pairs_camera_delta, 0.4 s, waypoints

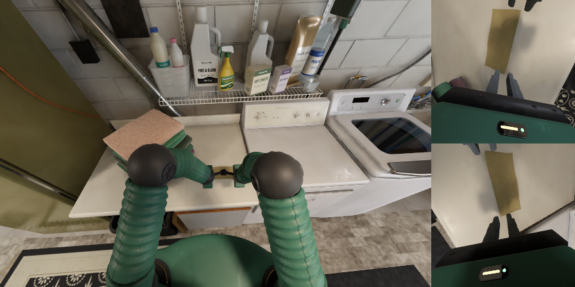R 116 192 840, 0 24 97, -3 -97 24, 20. L -38 197 839, 0 25 97, 2 97 -25, 20. Base. Head 2 49. Camera 838, -2 -66 -75

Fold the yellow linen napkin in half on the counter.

R: position x=-4 y=+4 z=-4 rotation rx=+2.1 ry=-0.2 rz=+9.5 | L: position x=+4 y=-6 z=+2 rotation rx=-1.8 ry=-4.2 rz=-8.5 grip=+37 | base forward=+0 left=+0 turn_left=+0.0
